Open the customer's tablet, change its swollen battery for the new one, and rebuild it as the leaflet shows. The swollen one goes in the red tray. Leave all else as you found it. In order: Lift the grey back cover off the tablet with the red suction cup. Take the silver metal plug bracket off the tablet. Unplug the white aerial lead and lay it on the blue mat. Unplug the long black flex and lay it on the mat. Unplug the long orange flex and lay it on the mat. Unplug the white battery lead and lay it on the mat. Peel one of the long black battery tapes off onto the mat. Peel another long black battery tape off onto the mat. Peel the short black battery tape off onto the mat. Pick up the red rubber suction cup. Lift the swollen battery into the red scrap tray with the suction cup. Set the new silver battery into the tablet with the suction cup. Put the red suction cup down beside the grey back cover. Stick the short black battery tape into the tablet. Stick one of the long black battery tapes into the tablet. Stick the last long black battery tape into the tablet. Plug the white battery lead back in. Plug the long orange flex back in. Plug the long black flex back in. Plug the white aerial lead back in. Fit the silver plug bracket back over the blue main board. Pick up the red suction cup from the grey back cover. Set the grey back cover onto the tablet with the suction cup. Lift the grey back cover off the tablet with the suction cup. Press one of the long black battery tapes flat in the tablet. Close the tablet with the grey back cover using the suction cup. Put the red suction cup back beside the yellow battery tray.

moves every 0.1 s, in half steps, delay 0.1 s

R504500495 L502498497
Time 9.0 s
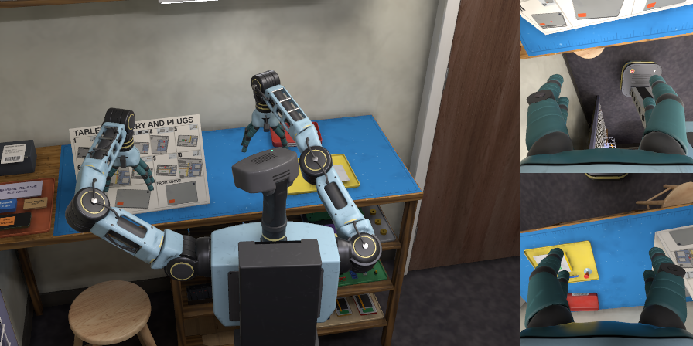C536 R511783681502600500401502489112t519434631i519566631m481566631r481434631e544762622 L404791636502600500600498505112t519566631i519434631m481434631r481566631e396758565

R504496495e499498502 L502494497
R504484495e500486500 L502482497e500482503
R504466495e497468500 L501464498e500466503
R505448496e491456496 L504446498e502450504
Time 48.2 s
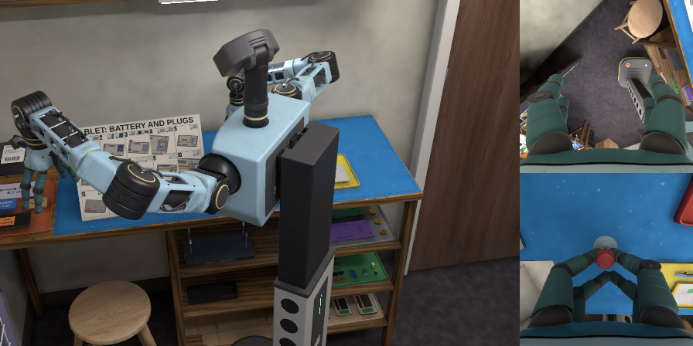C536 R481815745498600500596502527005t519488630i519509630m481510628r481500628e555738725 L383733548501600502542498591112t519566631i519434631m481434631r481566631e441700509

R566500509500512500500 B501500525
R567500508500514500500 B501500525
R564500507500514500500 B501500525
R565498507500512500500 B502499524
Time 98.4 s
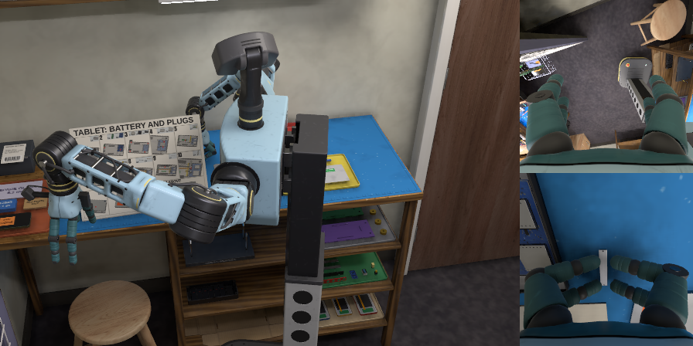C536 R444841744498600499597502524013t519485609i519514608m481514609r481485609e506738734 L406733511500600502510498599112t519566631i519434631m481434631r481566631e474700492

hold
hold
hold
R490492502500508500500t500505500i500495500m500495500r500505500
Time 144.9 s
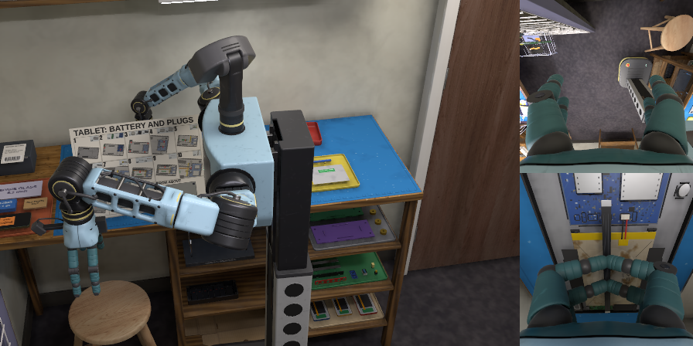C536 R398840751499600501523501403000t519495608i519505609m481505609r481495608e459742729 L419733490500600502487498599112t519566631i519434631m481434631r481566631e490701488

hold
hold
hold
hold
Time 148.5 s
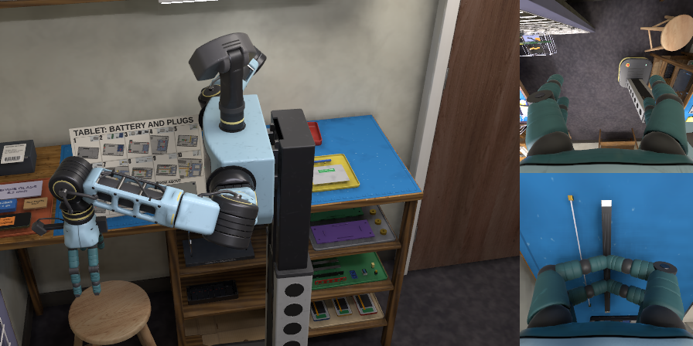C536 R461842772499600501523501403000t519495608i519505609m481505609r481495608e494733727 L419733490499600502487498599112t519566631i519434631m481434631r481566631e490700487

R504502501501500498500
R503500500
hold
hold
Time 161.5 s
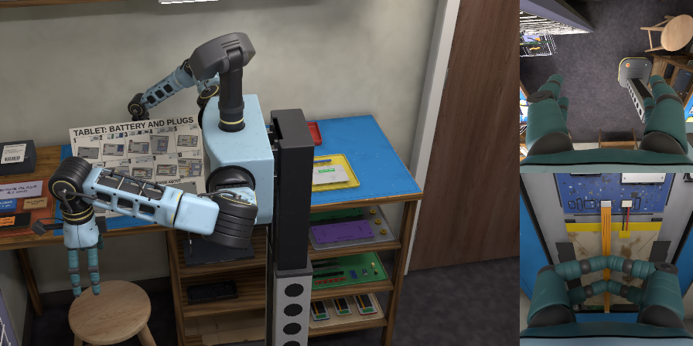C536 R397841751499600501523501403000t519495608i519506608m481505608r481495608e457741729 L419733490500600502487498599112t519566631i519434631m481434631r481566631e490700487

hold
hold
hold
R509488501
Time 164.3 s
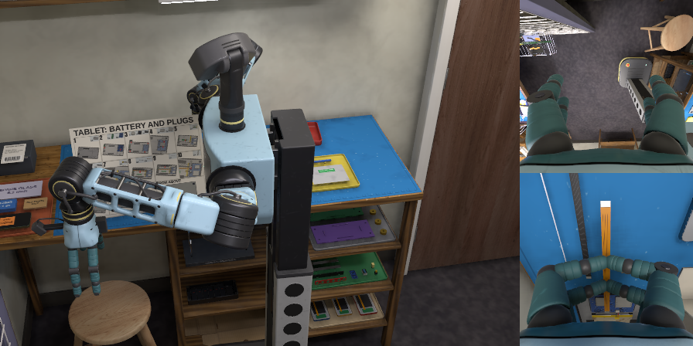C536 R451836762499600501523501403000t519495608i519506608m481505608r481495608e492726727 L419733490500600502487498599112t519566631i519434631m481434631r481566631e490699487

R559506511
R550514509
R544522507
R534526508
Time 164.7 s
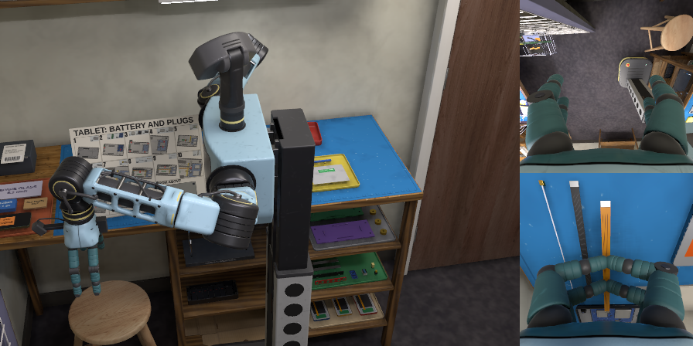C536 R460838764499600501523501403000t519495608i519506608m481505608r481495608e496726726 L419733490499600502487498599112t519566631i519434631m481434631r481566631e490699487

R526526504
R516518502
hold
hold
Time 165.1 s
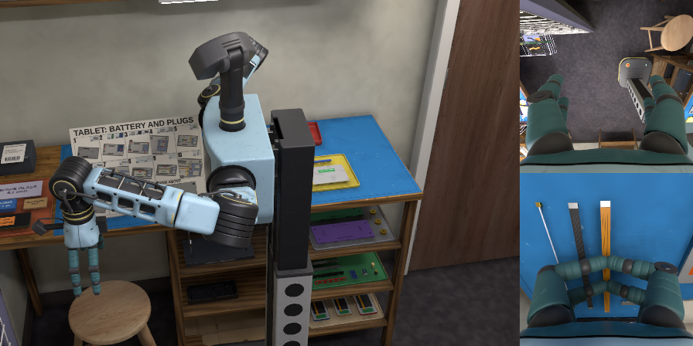C536 R463842765499600501523501403000t519495608i519506608m481505608r481495608e496728726 L419733490499600502487498599112t519566631i519434631m481434631r481566631e490699487

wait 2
R501500498
R501502498
R501504498
R500504500
R500504500
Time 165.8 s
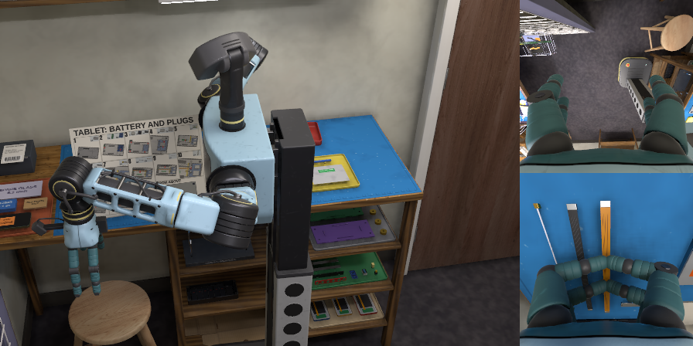C536 R463842765499600501523501403000t519495608i519506608m481505608r481495608e495728726 L419733490499600502487498599112t519566631i519434631m481434631r481566631e490699487

R500504500
R500504500
R500504500
R501504498
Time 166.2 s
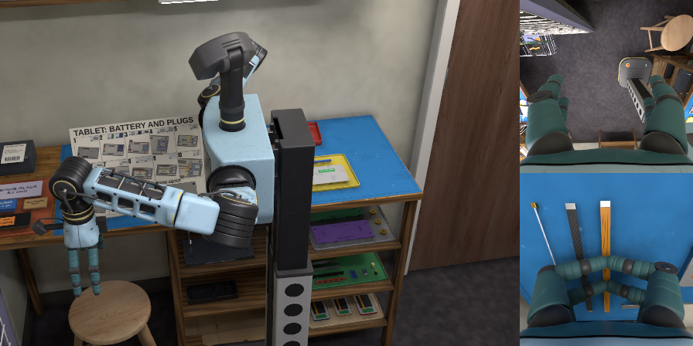C536 R463843765499600501523501403000t519495608i519506608m481505608r481495608e495728727 L419733490499600502487498599112t519566631i519434631m481434631r481566631e490699487

R503504500
R503504500
R501500498
hold
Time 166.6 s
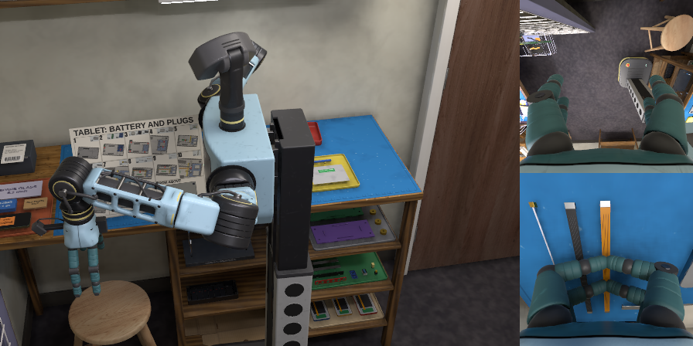C536 R463844765499600501523501403000t519495608i519505608m481505608r481495608e494729727 L419733489499600502487498599112t519566631i519434631m481434631r481566631e490699487

hold
hold
hold
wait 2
R502500501
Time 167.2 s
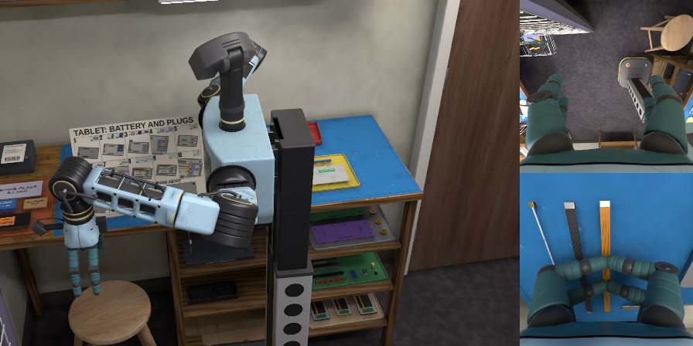C536 R463844765499600501523501403000t519495608i519505608m481505608r481495608e494729727 L419733490499600502487498599112t519566631i519434631m481434631r481566631e490699487

hold
R503502500
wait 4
Rt500505496i500491493m500491493r500509493
Rt500500498i500497496m500497496r500504496
Rt500494501i500504500m500505500r500496500
Rt500492502i500507501m500508501r500493501
Rr500493501
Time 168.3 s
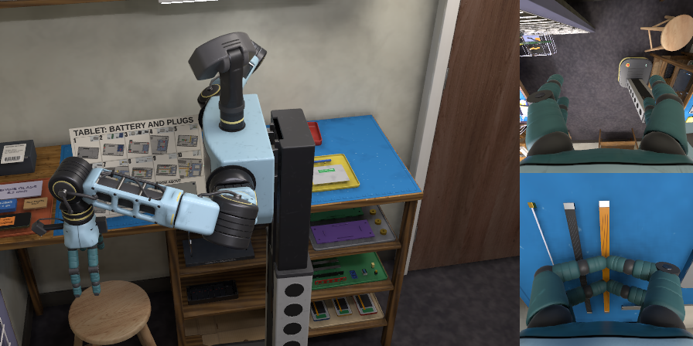C536 R463844764499600501523501403001t519492607i519508608m481509608r481492608e494729727 L419733489499600502487498599112t519566631i519434631m481434631r481566631e490699487

Rt500494502r500494501
Rt500495503r500496501
Rr500497501
Rt500496503i500501500r500497501
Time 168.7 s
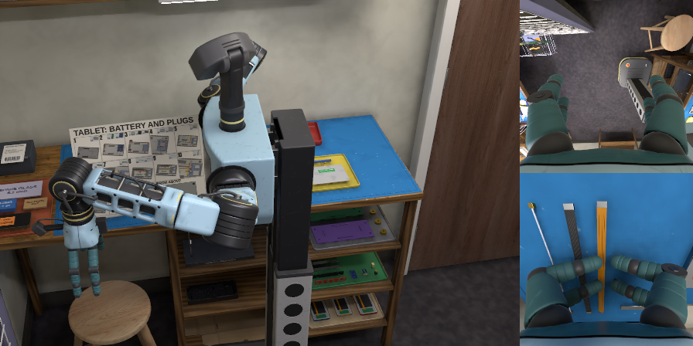C536 R463843764499600501523501403008t519488608i519512609m481513609r481487609e494728727 L419733489499600502487498599112t519566631i519434631m481434631r481566631e490699487

Rt500496503
hold
R500500500t500500501r500501500
Rt500500501
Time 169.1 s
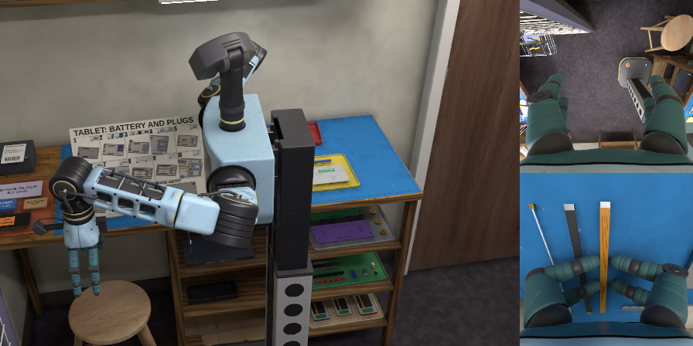C536 R463844764499600501523501403011t519485609i519513609m481513609r481485609e494729727 L419733490499600502487498599112t519566631i519434631m481434631r481566631e490699487

R500500500t500501501r500502500
Rt500501500
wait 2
R501494498
R501488498
R500484500
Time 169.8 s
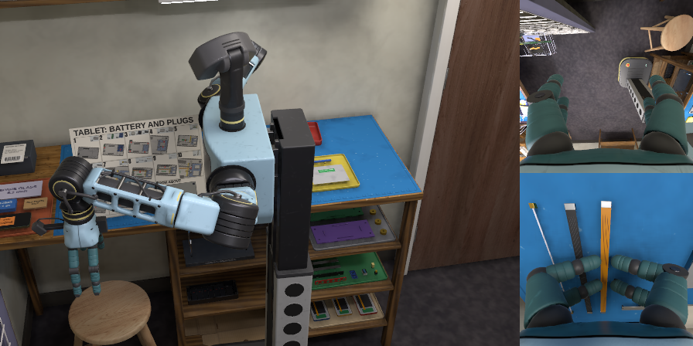C536 R463843765499600501523501403010t519487610i519513609m481513609r481487609e495728727 L419733490499600502487498599112t519566631i519434631m481434631r481566631e490699487

R500482500
hold
hold
hold
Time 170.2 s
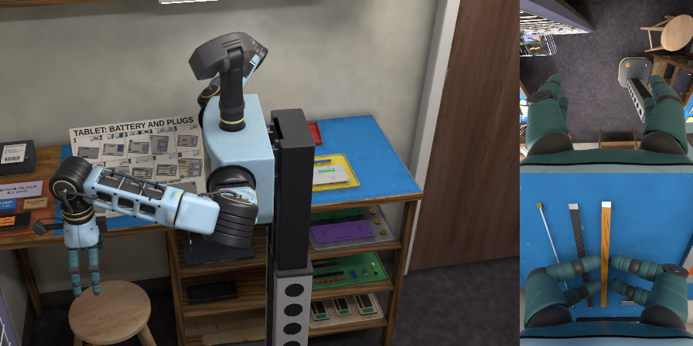C536 R463841765499600501523501403010t519487610i519513609m481513609r481487609e496727726 L419733490499600502487498599112t519566631i519434631m481434631r481566631e490699487

hold
R491488496t500502499i500499500m500499500r500501500
R479478492t500503498i500497498m500497498r500504498
R462478487t500503500i500497500m500497500r500503500
R447484484t500503499i500496498m500496498r500504498
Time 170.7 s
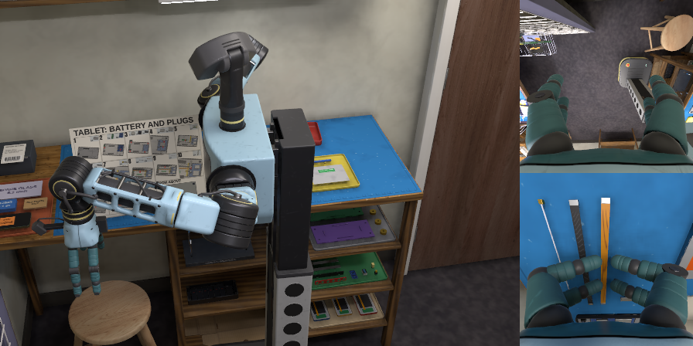C536 R461839764499600501523501403007t519489608i519512608m481512608r481489608e495725726 L419733490499600502487498599112t519566631i519434631m481434631r481566631e490699487

R434492479t500501501i500499501m500499501r500501501
R426496476t500502498i500497498m500496498r500504498e467504511
R423498473t500500501i500500501m500500501r500499501e466508510
R423498473r500499501e466512510
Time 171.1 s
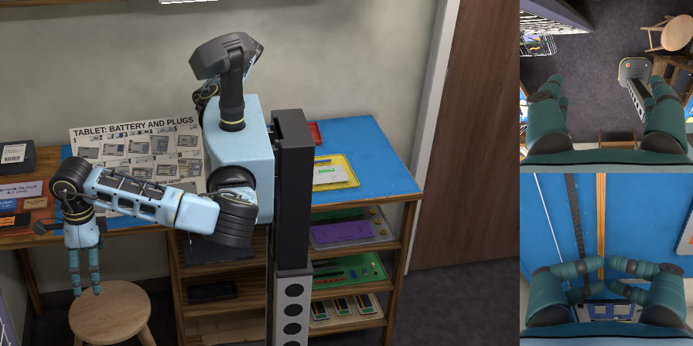C536 R450837761499600501523501403002t519491608i519509608m481508608r481492608e490725728 L419733490500600502487498599112t519566631i519434631m481434631r481566631e490699487

R424498474t500499501
R423498473
R423500473
R423500473
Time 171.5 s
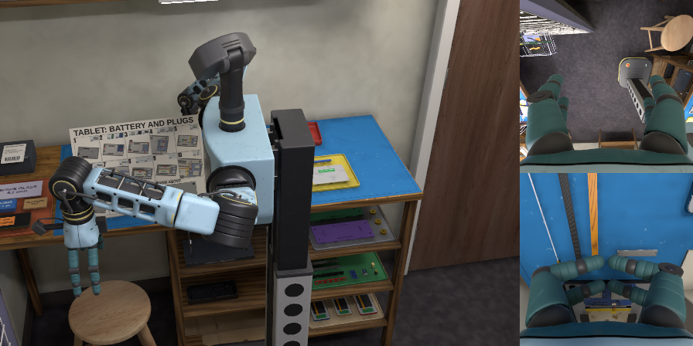C536 R436837756499600501523501403003t519490609i519509609m481509609r481490609e483727729 L419733490499600502487498599112t519566631i519434631m481434631r481566631e490700487

R422500475
R423498473
R424500474
R426500476
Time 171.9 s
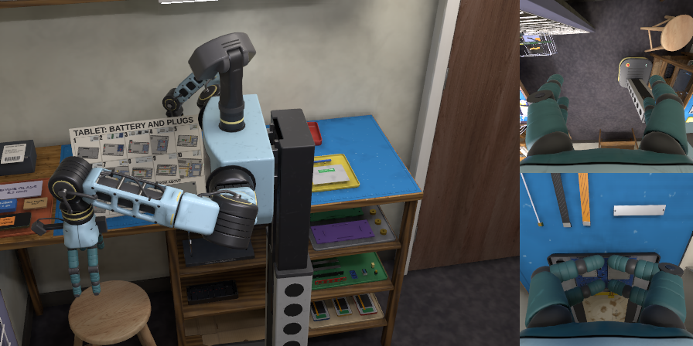C536 R423837752499600501523501403003t519490609i519509609m481509609r481490609e476731730 L419733490500600502487498599112t519566631i519434631m481434631r481566631e490700487

R431504476
R439508478
R450514481
R461516486
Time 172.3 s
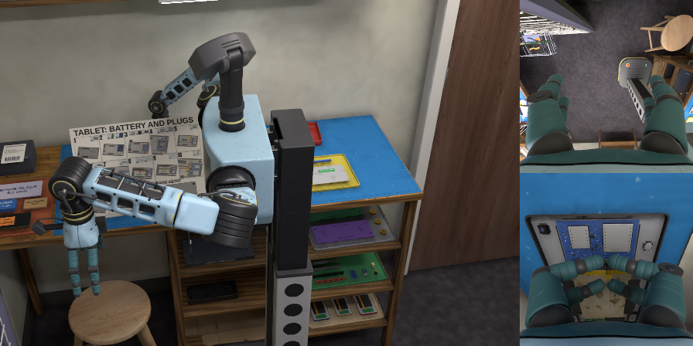C536 R413838749499600501523501403003t519490609i519509609m481509609r481490609e468735731 L419733490500600502487498599112t519566631i519434631m481434631r481566631e490700487

R475512489
R488506496502500501500
hold
hold
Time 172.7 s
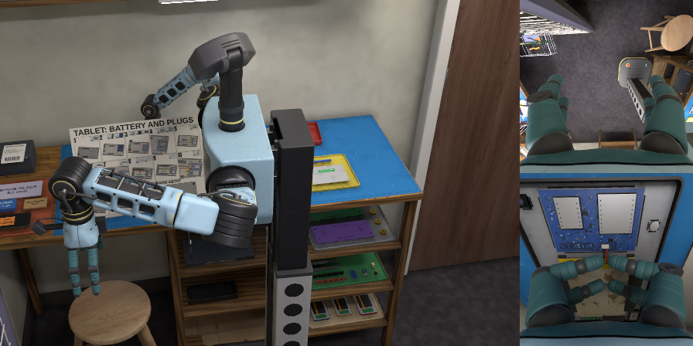C536 R408840748499600501523501403003t519490609i519509609m481509609r481490609e466736730 L419733490500600502487498599112t519566631i519434631m481434631r481566631e490700487

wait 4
R503498500
hold
hold
R503500500
R503502500
hold
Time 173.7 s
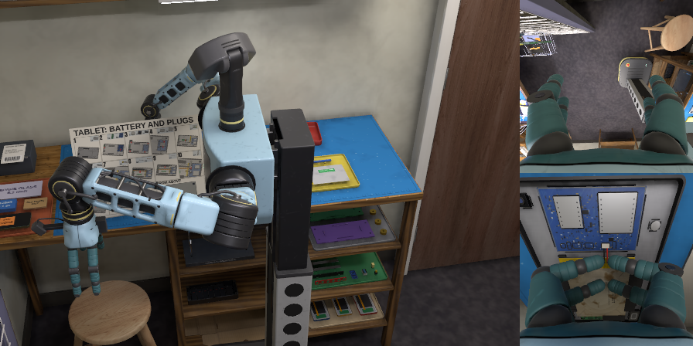C536 R409841748499600501523502403003t519490609i519509609m481509609r481490609e466736730 L419733490500600502487498599112t519566631i519434631m481434631r481566631e490700487

R503502500
R503504500
hold
R503504500
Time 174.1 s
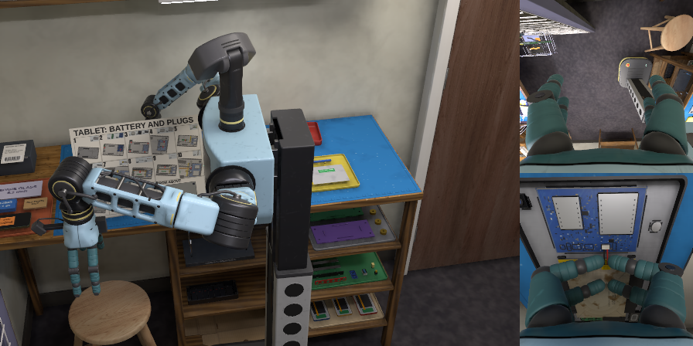C536 R409841748499600501523502403003t519490609i519509609m481509609r481490609e465737730 L419733490500600502487498599112t519566631i519434631m481434631r481566631e490700487

hold
R503502500
R503502500
R503504500
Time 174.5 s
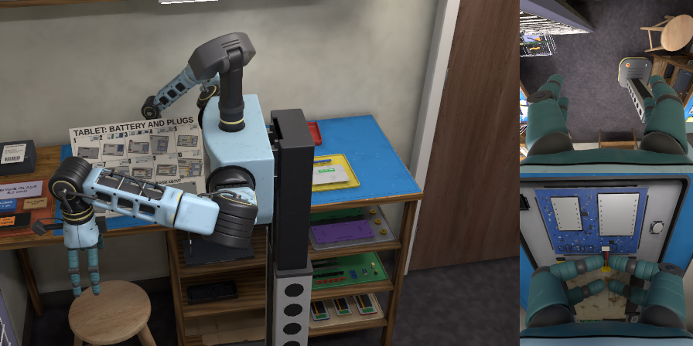C536 R409842748499600501523502403003t519490609i519509609m481509609r481490609e465737730 L419733490500600502487498599112t519566631i519434631m481434631r481566631e490700487

R503504500
hold
R503498500
Rm500501501
hold
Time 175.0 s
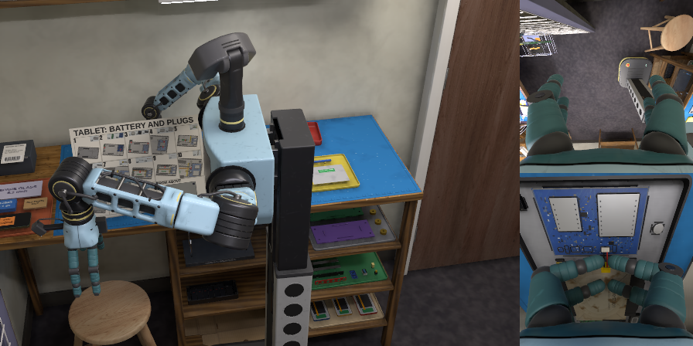C536 R409842748499600501523502403003t519490609i519509609m481509609r481490609e465737730 L419733490500600502487498599112t519566631i519434631m481434631r481566631e490700487

hold
hold
hold
R500500500
hold
R500502500
hold
R503502500
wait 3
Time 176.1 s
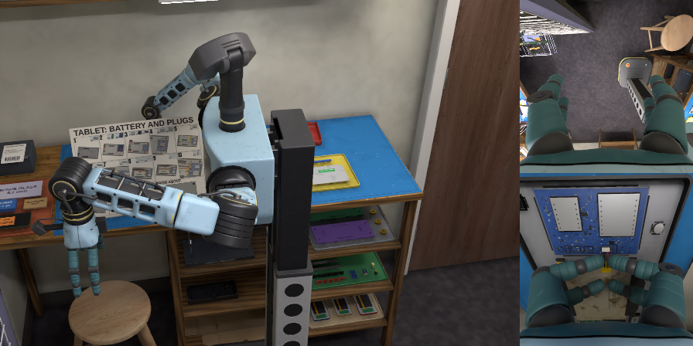C536 R409842748499600501523502403003t519490609i519509609m481509609r481490609e465737730 L419733489500600502487498599112t519566631i519434631m481434631r481566631e490700487

Rt500505500i500495500m500496500r500505500
Rm500495500
Rt500505500
Rt500504497i500495496m500495497r500505497
Rt500508493i500488490m500488491r500512491
Rt500512489i500482483m500483484r500517484
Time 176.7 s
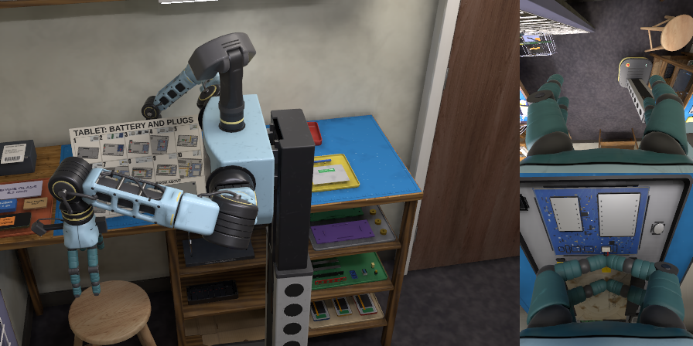C536 R409842748499600501523502403000t519494609i519506609m481506609r481494609e465737730 L419733490500600502487498599112t519566631i519434631m481434631r481566631e490700487

Rt500510492i500485487m500486487r500514487
Rt500508494i500488490m500488490r500512490
Ri500489491m500489491r500511491
Rt500505496i500492494m500492494r500508494
Rt500506496i500490493m500491493r500509493
Rt500507494i500489491m500489491r500511491
Rt500509493i500487489m500487489r500513489
R503498500
Rt500508494i500488490m500488490r500512490
R503496500t500507494m500489491r500511491
Rt500505496i500492494m500492494r500508494
R503494500
R501492498t500506496i500490493m500491493r500509493
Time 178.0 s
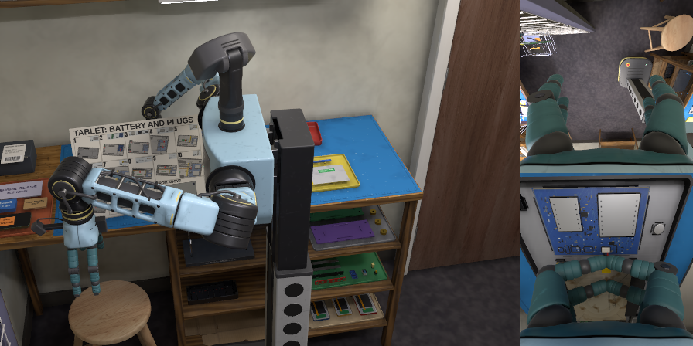C536 R409842748499600501523502403000t519495608i519505608m481505608r481495608e465737730 L419733490500600502487498599112t519566631i519434631m481434631r481566631e490700487

R501490498t500508494i500489491m500489491r500511491
Rt500509493i500487489m500487489r500513489
R501492498t500510491i500485486m500486487r500514487
R501492498t500511490i500484484m500484485r500516485
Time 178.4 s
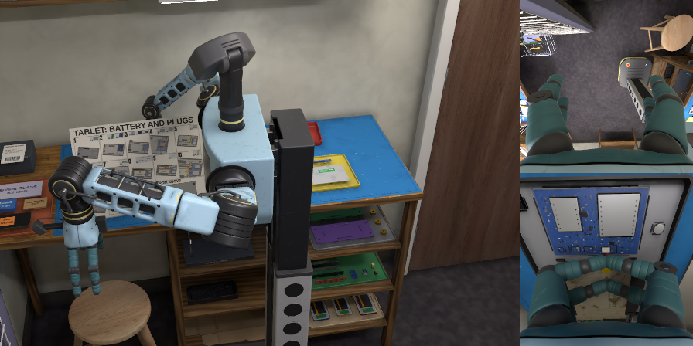C536 R409841748499600501523502403000t519495609i519505609m481505608r481495608e465737730 L419733490500600502487498599112t519566631i519434631m481434631r481566631e490700487

R501492498i500483484
R503492500m500484485
hold
R503494500
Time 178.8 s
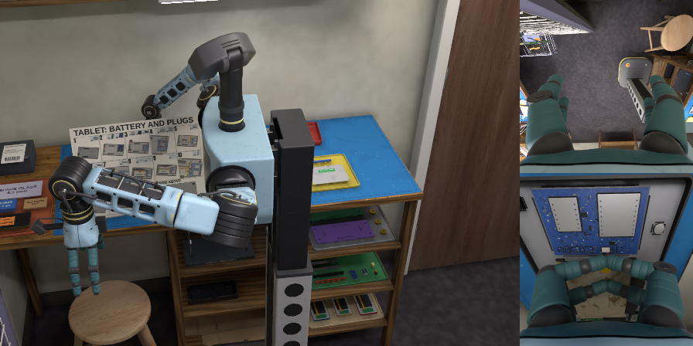C536 R409841748499600501523502403000t519495608i519505609m481505608r481495608e466736730 L419733490500600502487498599112t519566631i519434631m481434631r481566631e490700487

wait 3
R501498498
hold
R501500498
hold
